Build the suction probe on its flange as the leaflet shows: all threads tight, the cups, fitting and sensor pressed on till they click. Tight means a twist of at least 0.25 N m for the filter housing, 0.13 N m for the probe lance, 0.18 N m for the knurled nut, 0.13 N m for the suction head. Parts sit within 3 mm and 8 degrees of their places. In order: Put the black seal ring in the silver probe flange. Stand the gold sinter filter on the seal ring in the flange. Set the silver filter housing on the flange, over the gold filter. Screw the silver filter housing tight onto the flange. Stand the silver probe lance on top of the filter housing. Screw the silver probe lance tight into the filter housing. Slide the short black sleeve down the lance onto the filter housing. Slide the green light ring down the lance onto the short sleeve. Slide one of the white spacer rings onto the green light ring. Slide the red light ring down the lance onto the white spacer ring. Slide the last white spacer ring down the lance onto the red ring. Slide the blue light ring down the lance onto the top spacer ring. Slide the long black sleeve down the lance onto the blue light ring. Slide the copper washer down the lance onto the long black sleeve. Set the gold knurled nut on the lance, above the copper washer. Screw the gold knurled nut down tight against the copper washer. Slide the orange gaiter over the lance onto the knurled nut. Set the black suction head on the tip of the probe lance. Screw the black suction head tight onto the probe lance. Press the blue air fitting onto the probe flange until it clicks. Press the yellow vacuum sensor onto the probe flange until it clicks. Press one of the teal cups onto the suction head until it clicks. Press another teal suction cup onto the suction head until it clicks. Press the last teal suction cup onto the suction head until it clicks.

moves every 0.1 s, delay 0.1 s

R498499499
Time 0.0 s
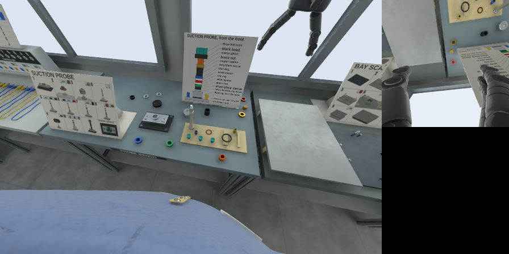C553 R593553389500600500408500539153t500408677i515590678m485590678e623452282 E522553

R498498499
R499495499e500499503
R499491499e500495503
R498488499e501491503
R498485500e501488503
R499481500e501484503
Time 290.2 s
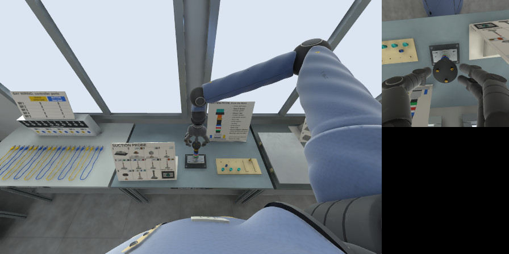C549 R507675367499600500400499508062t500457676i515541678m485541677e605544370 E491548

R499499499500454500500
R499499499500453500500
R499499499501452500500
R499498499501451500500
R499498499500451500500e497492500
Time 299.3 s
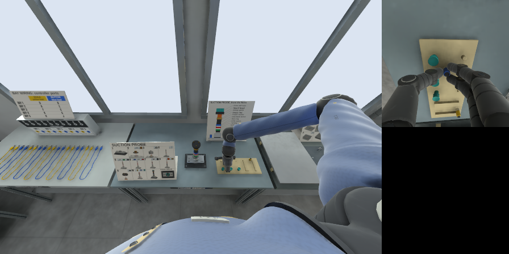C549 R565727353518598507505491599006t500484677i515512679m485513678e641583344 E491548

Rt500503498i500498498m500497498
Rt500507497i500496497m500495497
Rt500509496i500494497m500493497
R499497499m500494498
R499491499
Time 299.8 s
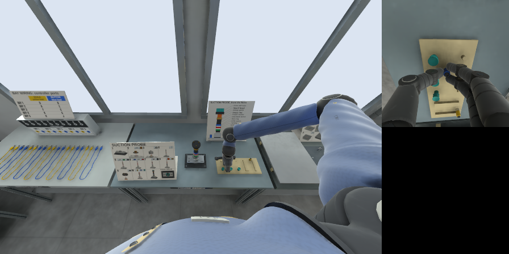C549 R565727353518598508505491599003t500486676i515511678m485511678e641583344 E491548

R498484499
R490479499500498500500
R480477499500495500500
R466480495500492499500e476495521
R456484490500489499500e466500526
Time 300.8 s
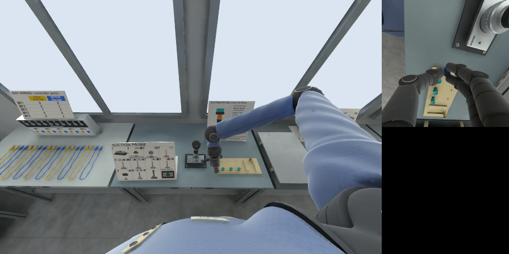C549 R537715346515598512480491598002t500486676i515510678m485511678e618585360 E491548

R447501487501487500500e449518517
R446501494501487500500e435489528
R447500502500488500500e431466532
R450498514500488500500e440464525
R456498525500489500500e462478514
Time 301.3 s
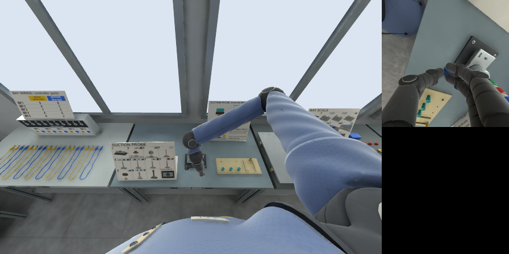C549 R506716343511598516456491589002t500486676i515510678m485511678e580585374 E491548

R469497531500493500500e485489506
R480497534e498492503
R490497533e505493501
R494498529500500501500e507494500
R498499524e510497499
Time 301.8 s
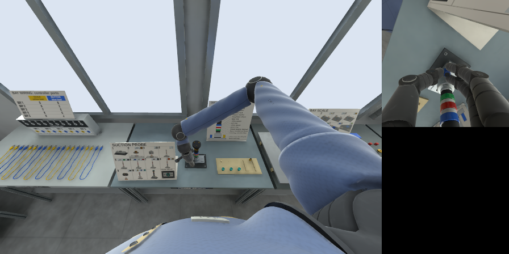C549 R495715358510598517449491585002t500486676i515510678m485511678e575581375 E491548

R501501518
R501501509
R500499502
hold
hold
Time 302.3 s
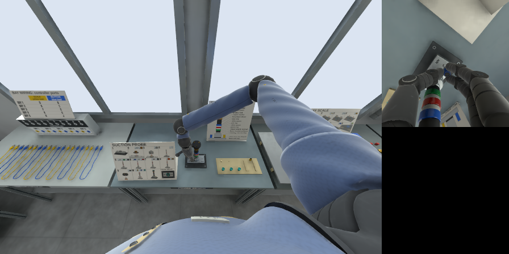C549 R495715366510598516449491585002t500486676i515510678m485511678e578579375 E491548

hold
R500501497
R500504496
R500504496500499499500
R500503496
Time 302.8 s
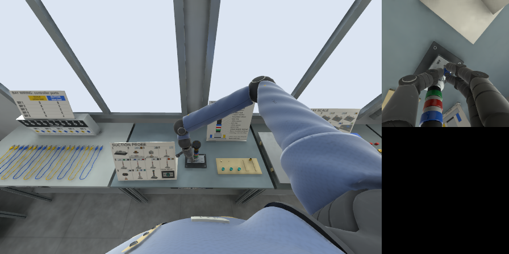C549 R495717366510598517449490585002t500486676i515510678m485511678e578580375 E491548

R500502497
R499502498
R499502499
R499503499
R499503499
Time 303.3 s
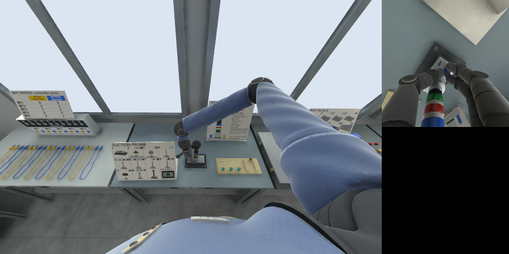C549 R495719365510598517448491585002t500486676i515510678m485511678e577582375 E491548

R499502499
hold
hold
hold
R499501499t500512495i500491496m500490496
R500503499t500514494i500489495m500488495
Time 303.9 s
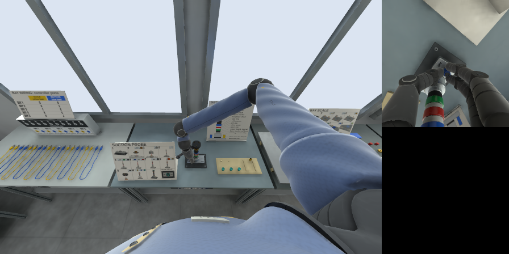C549 R495720365510598517448491585002t500486676i515510678m485511678e577583375 E491548

R500505499t500514493
R500507499t500514494
R499509499
R500511499
hold
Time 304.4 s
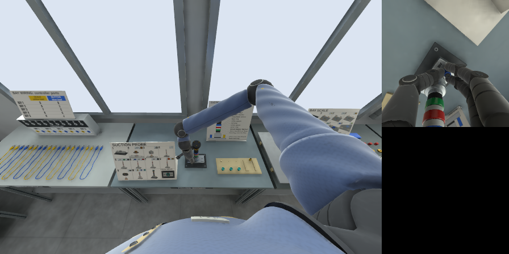C549 R495721366510598517448491585000t500488675i515507676m485511677e577584375 E491548

R499510500
hold
hold
R499502499e502499500
R499496499e503495501
R499496500e503495501
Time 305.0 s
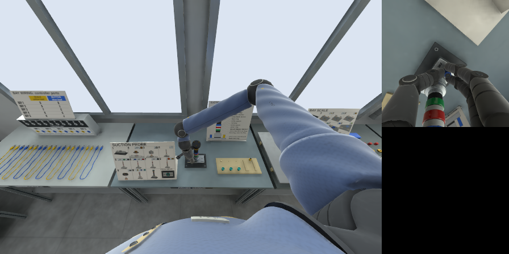C549 R495721366510598517448491585000t500488675i515507676m485511677e577583375 E491548

Re503498500
R499497499500500500500
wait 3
R499498500t500508497i500496498m500493497
Rt500499500i500505500m500501499
Rt500492501i500511501m500507500
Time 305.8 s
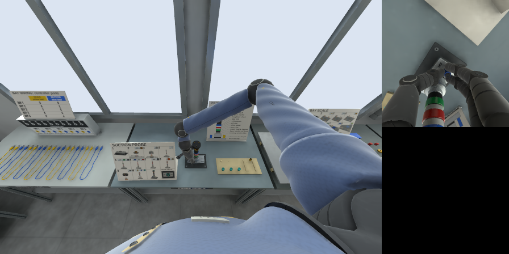C549 R496721365510598516448491585000t500488675i515507677m485511678e578583374 E491548

Rt500491501i500512501m500508500
R499495499t500491501i500512502m500508500
R499489498t500497501m500504501
R499484497t500497500m500503500
R497482491t500499500
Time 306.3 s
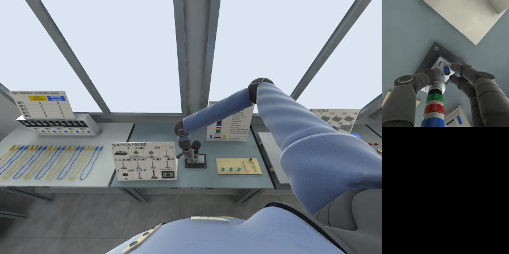C549 R495718365510598516448491585020t500478677i515521678m485520678e578582375 E491548

R497484480m500501500
R503489467e497498501
R512493458e502500500
R523496456
R532496460
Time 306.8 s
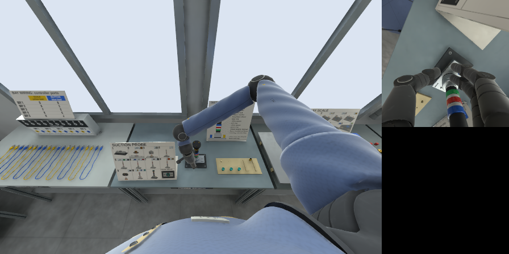C549 R498712351509598517448491585022t500477676i515521678m485521678e577579375 E491548

R542497468499503499500
R548498476499506499500e543499490
R552499486499508499500e552496486
R553498496499509499500e560493482
R554498504498509499500e567489477
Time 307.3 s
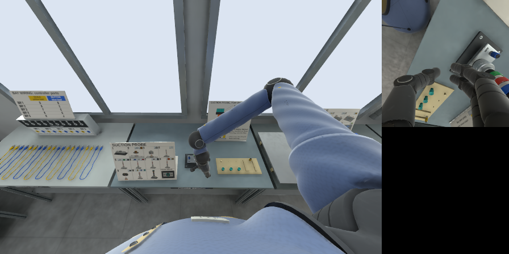C549 R522711338511598515455491589022t500477676i515521678m485521678e595580371 E491548

R553499511498509500500e568486472
R552499516499509500500e564484470
R551499519499508499500
R550499522499508499500
R550499523499509500500
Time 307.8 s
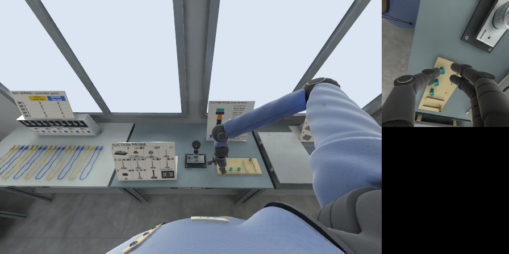C549 R550711346514598510470494595022t500477676i515521678m485521678e626573357 E491548

R550499524499509500500e550486464
R550499525499509500500e542486466
R549500524500509500500e539489466
R550500523500509500500e534490467
R551500521499508500500
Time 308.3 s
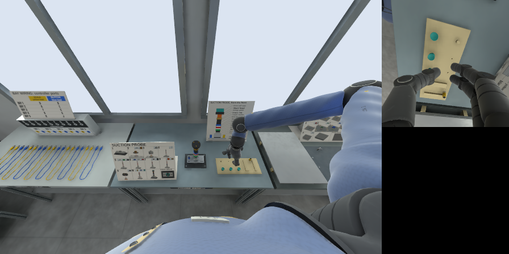C549 R577712358515599506486496599022t500477676i515521678m485521678e650567340 E491548

R552500519499508500500
R552502514500509499500
R551502509500508499500e524495471
R544502503500507500500e520494474
R537502498500506500500e518498475
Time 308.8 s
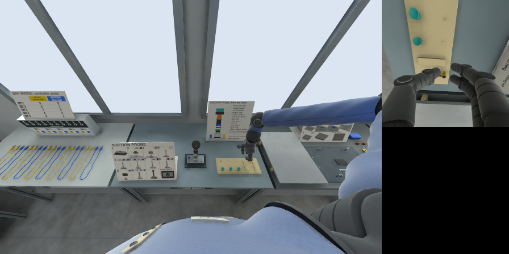C549 R604713366516599502501498600022t500477676i515521678m485521678e664563324 E491548

R527502495e512501481
R518503493500502499500
R508501496
R502500498
hold
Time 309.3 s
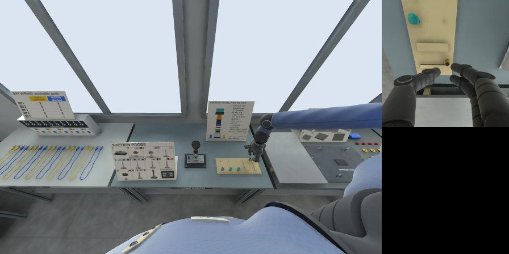C549 R615715365516599501506498600022t500477676i515521678m485521678e670563315 E491548

hold
hold
R499507498501495500500e502508496
R499517498502492501500e501516494
R499523498502493501500e499517497
R499522499t500504500i500496500m500496500
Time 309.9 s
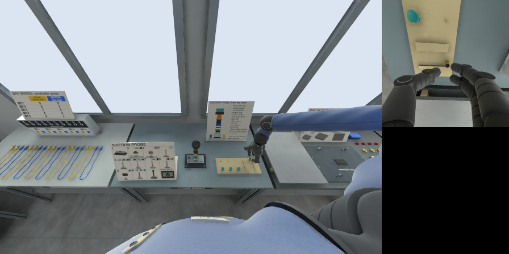C549 R615719364516599502500498600022t500477676i515521678m485521678e671565314 E491548

R498517499t500505500i500495500m500495500
R499511499i500495500m500495500
R499504499500499500500t500505500i500495500m500495500
Rt500505500i500495500m500495500
Rt500505500i500495500m500495500
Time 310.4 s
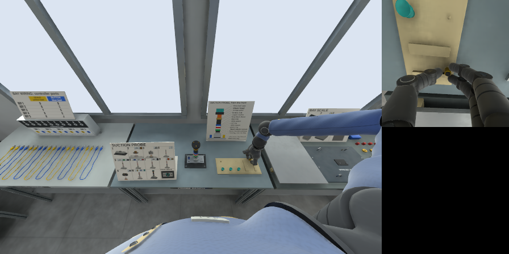C549 R615728364515599504497497600011t500483676i515516678m485516678e669570316 E491548

Rt500505500i500494500m500495500
R499499499t500499500i500498500m500499500
Rt500503498i500497498m500497498
Rt500506497i500495497m500495497
Rt500510496i500494497m500493497
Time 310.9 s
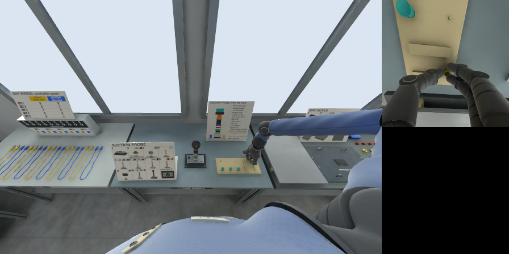C549 R615728365515599504497497600005t500485677i515512678m485512678e669570316 E491548

R499497499
R499491499t500508497
R497484499500498500500i500494498
R487482498500488500500
R476484498500477499500
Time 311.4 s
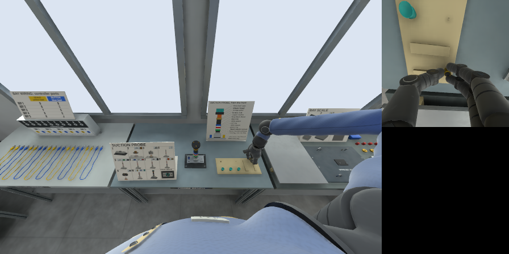C549 R614725365515599504496497600002t500487676i515511678m485512677e670569314 E491548

R468486499501467499500e496495508
R464488499500462500500e494497509
R462491498500459500500e494498509
R463492498500460500500e494498509
R464493498500460500500e494500508
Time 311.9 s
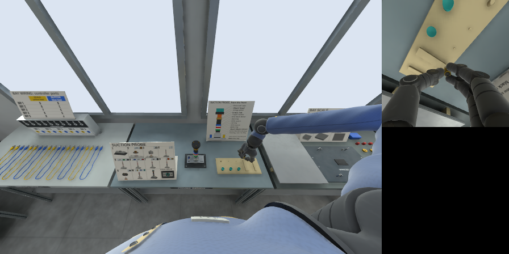C549 R598718365511599512441497581002t500487676i515511678m485512677e668566319 E491548

R462494499501459500500e494499509
R463496500501459500500e492499511
R462496500500459500500e495506507
R462497500500460500500e495512505
R463497499500460501500e493508507
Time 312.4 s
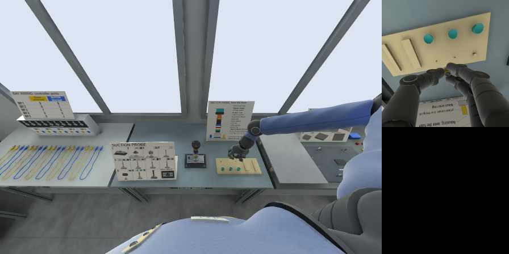C549 R579716365500599516402497519002t500487676i515511678m485512677e663567325 E491548

R463497500501460501500e490502512
R463498500501459500500e484501518
R462499500500459500500e482500521
R462499501500459500500e481499522
R463499500500460501500e477499523
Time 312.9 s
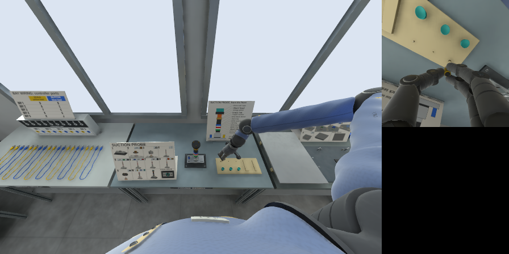C549 R559716366489599512415497448002t500487676i515511678m485512677e655569334 E491548

R463499500500460501500e474498525
R462497500500460500500e471498527
R461496500501459500500e467495529
R462497500500460500500
R463496500500460500500
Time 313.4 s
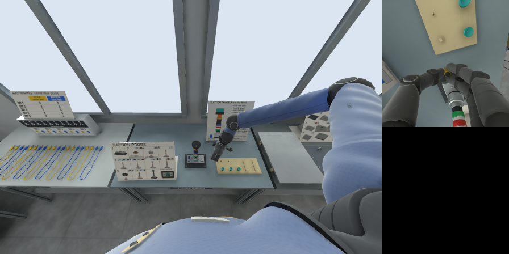C549 R540716366484599502472497404002t500487676i515511678m485512677e640567348 E491548

R463497500500460500500e467507522
R465498500500464500500e469509519
R472499499500475500500
R479499500500487500500
R489500499500495500500
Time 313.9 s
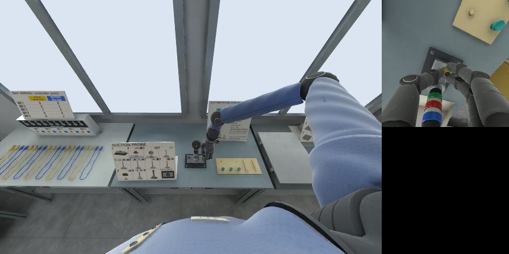C549 R522715366486599491535497407002t500487676i515511678m485512677e622569361 E491548

R495499499
hold
hold
hold
R500501501
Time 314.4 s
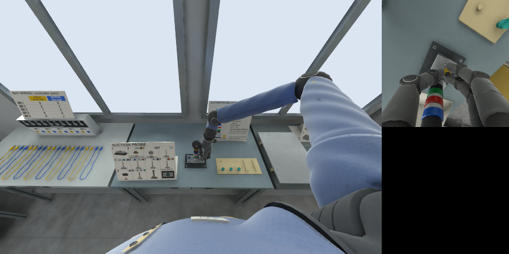C549 R519716366486599490540497408002t500487676i515511678m485512677e619569362 E491548

R500503502500500499500
R500503502
R500502501499499499500
R500502500
R499502500500500499500
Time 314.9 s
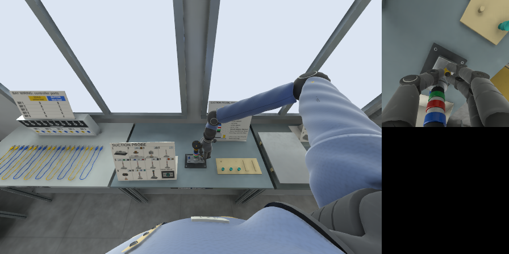C549 R520717368487599490540496408002t500487676i515511678m485512677e618570363 E491548

R499503499
R499503499
R500503499
R500502499
hold
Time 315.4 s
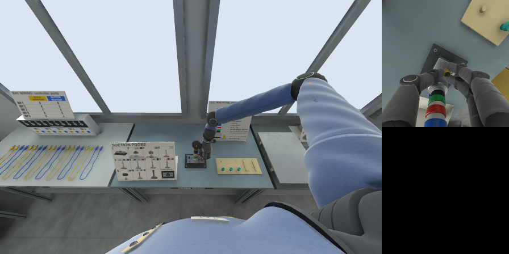C549 R520719368488599489540495408002t500487676i515511678m485512677e617571363 E491548

R499500499
R499499499
hold
Rt500509496i500493497m500493497
R499501499t500514494i500489496m500489496
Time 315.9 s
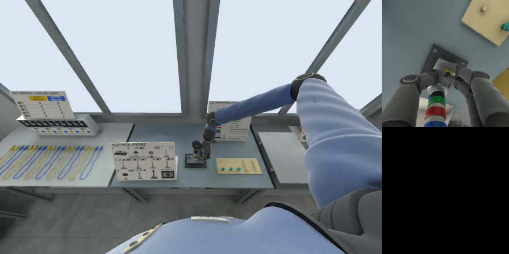C549 R520720368488599489540495408002t500488676i515511678m485512677e617571363 E491548

R499503499t500515493i500488495m500488495
R499505499
R499507498
R499509498
R499511498
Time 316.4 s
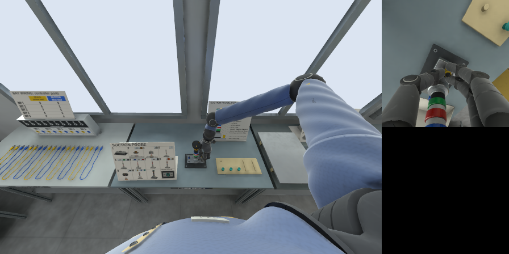C549 R520721368488599489540495408000t500489675i515510677m485511677e616572364 E491548

hold
hold
R500502498
R500496498
R500496498
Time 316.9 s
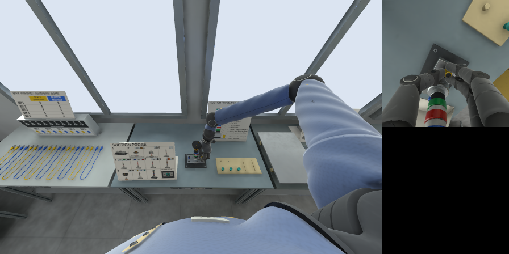C549 R520721369488599489540495408000t500490675i515510677m485511677e616572364 E491548

hold
hold
hold
hold
R500498498t500511495i500491496m500491496
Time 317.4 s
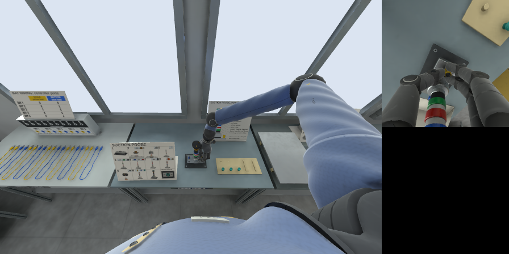C549 R520721368488599490540495408000t500489675i515510677m485511677e617572363 E491548

Rt500503498i500498498m500497498
R500499498t500494501i500506501m500505500
Rt500491501i500509501m500508500
R500497499t500491502i500510502m500509501e501498500
R500495499t500494501i500510501m500509501e502496500
R499490499t500498501i500504501m500504501e502494500
R500485498t500496500i500504500m500504500e504492499
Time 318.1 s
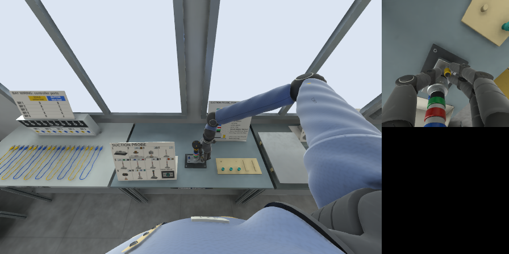C549 R520720368488599490540495408017t500480677i515519678m485519678e617571363 E491548

R504482497500501500500t500495500i500504500m500504500e508489497
R511483494501503499500e516490493
R522488487502507498500e523493488
R533493481503511496500
R540496476503514495500
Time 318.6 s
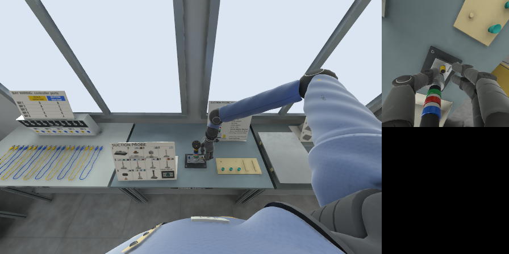C549 R525713365488599492535496406027t500474677i515524678m485524678e623566360 E491548

R542497474503516495500
R541499473503516495500
R537500474502515495500e530506476
R532502477501513495500e528514475
R526504482501510495500
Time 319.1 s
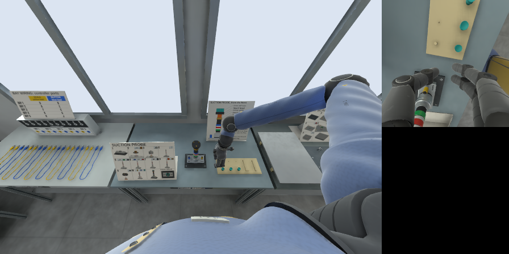C549 R546712353495600499508500400028t500474677i515524678m485524678e640567349 E491548

R519507487501506497500
R511508491501503498500
R505505495
R501501498
hold
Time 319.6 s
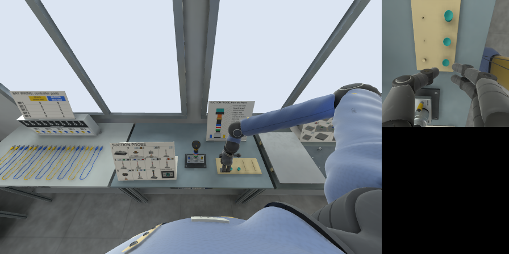C549 R555716347500600501498501400028t500474677i515524678m485524678e646571343 E491548

hold
hold
R500507499499500500500
R501517499t500505500i500496500m500496500
R501522499i500495500m500495500
R500522500t500505500i500495500
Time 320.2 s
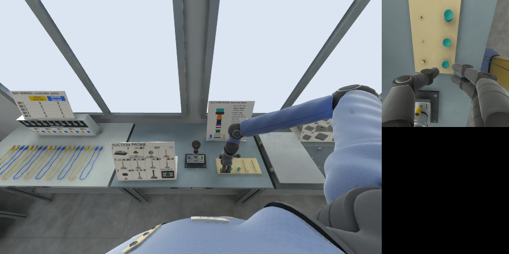C549 R556719347500600500498500400027t500475677i515524678m485524678e646573343 E491548

R499517499t500505500i500495500m500495500
R499511499t500505500i500495500m500495500
R499504499t500505500i500495500m500495500
Rt500499500i500500499m500495500
R499499499t500499499i500500499m500495500
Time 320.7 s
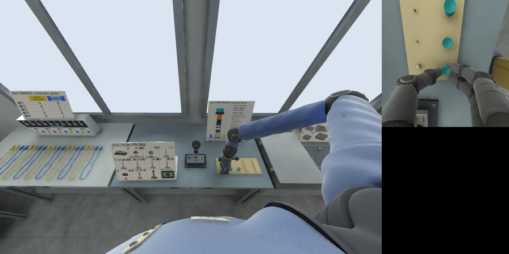C549 R556727347500600500498500400013t500482677i515518679m485516678e644578343 E491548

Rm500495500
Rm500495500
Rm500495500
Rt500501500i500499500m500499500
Rt500504499i500497499m500498499
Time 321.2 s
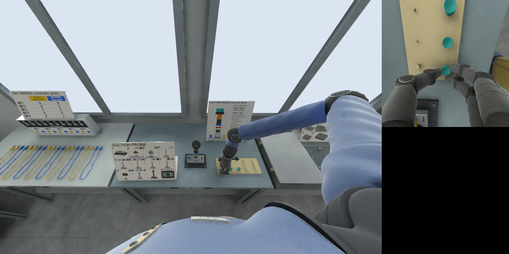C549 R556728347500600500498500400011t500480676i515519678m485510678e644578343 E491548

Rt500507497i500494498m500497497
Rt500507497
R499498499t500508497i500492497m500496498
R499492499t500515494i500485494m500492496e503493500
R498483499t500522489i500479491m500486493
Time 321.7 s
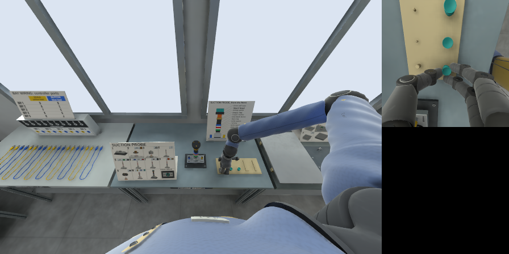C549 R556727347500600500498500400006t500484675i515518678m485506675e644578343 E491548

R493475501t500521490i500478491m500488494
R486470502499500499500i500476490
R478463505498500499500
R473458506e483477518
R471454507498500499500m500493497e481475519
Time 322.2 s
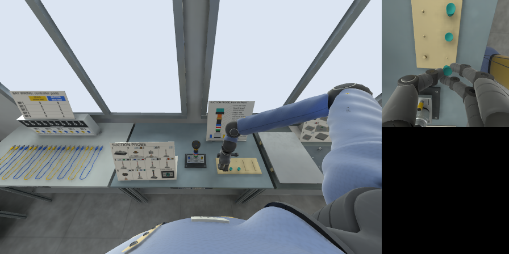C549 R551714348500600499498499400000t500487674i515519678m485498672e642571346 E491548

R470452507498499498500e477476520
R469453506498499498500e476476520
R468452506498500499500e474472519
R469453506497500499500
R467453507
